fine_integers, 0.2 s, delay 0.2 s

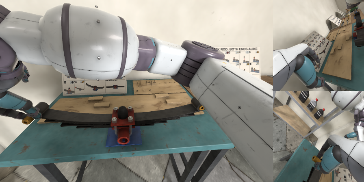R 540 314 152, 31 -11 -95, 9 99 -9, 5, tips 21 40 153, 24 74 155, 9 56 79. L 711 493 185, 17 -20 -97, -63 73 -26, 57, tips 21 -19 153, 30 -97 155, 6 -96 155. Base. Head -4 31. Camera 272 -6 388, 85 -6 -52, -7 -100 0
53969,31399,15182,1029,28210,-1476,527,2103,3963,15344,2384,7438,15512,906,5620,7882,71136,49307,18544,-10520,28377,-3774,5698,2132,-1903,15286,2987,-9672,15477,584,-9610,15472,0,0,0,-695,5418

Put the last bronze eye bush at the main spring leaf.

53955,31417,15200,1025,28209,-1473,665,2102,3854,15346,2375,7541,15511,905,5632,7889,71139,49340,18521,-10520,28377,-3775,5667,2129,-1928,15284,2984,-9662,15476,583,-9604,15473,-3,8,1,-691,5419
